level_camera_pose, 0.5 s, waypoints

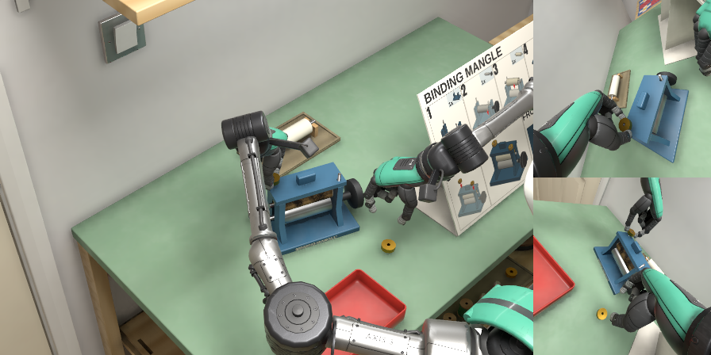R 228 1044 974, 0 100 0, -86 0 50, 26, tips 15 18 125, 16 75 126, 6 44 74, -10 40 66, -21 39 59. L 17 1011 1033, 0 100 -1, -31 -1 -95, 11, tips 15 -28 125, 16 -64 126, 7 -45 63, -10 -42 56, -22 -42 51. Base. Camera 1967, 0 70 71, 100 -1 0
R557761493500600500414500550026t500500500i500500500m500500500r500500500l500500500 L504753508500600499469499405011t500500500i500500500m500500500r500500500l500500500 B500500500

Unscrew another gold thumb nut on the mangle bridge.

Rr500500499 L504753508500600500544500410000t501489497i502513496
